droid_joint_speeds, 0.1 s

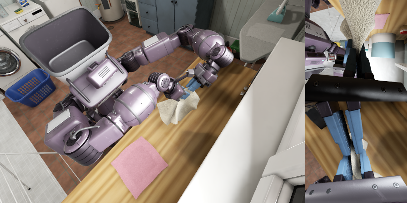R joints 150 42 -81 98 -90 57 -147, 674 176 250, 37 55 -75, 87 -48 8, 18. L joints 135 84 -75 91 152 -89 106, 690 206 277, -31 -68 -66, 88 -47 7, 7. Torso joints 78. Camera 879 -204 820, -43 37 -82, 76 64 -11

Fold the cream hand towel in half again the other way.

[0.18, -0.14, -0.05, -0.21, 0.43, 0.65, -0.27, 0.81, -0.33, 0.14, 0.14, 0.18, 0.49, 0.35, -0.29, 0.92, 0.002]
